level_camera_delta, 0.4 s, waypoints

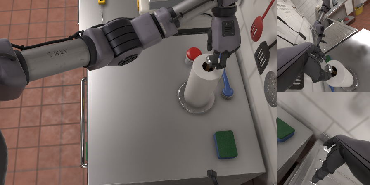R 299 999 92, 0 100 0, 100 0 8, 96, tips 15 -12 123, 26 105 124, 5 106 125, -16 106 122, -40 102 103. L 217 757 478, 0 100 0, -11 0 99, 43, tips 16 -15 124, 23 -72 125, 5 -73 125, -12 -42 59, -27 -39 54. Camera 1983, -1 90 43, 100 1 0

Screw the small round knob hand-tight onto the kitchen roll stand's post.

R500500500 L462456501500465500522t499508500i501487500m500488500r500502507l500501505
